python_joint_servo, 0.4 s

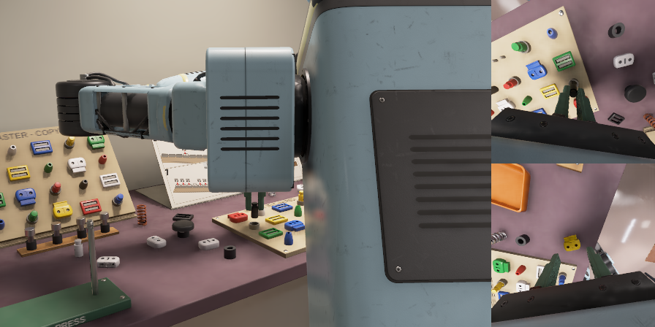R joints 130 29 -105 105 95 -78 102, 483 -105 62, 0 0 -100, -46 -89 0, 51. L joints 117 57 -89 134 86 -90 -102, 380 225 62, 1 0 -100, -3 100 0, 14. Torso joints 356. Base. Camera -629 264 397, 97 -2 -24, -2 -100 0
right.servo_j([2.274, 0.505, -1.828, 1.841, 1.667, -1.365, 1.787])
right.gripper.move(0.051)
left.servo_j([2.034, 1.002, -1.551, 2.336, 1.505, -1.568, -1.782])
left.gripper.move(0.014)
torso.move(0.356)
base.move(0.000, 0.000, 0.000)

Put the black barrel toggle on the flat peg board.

left.servo_j([2.030, 1.007, -1.553, 2.338, 1.498, -1.564, -1.782])
left.gripper.move(0.008)
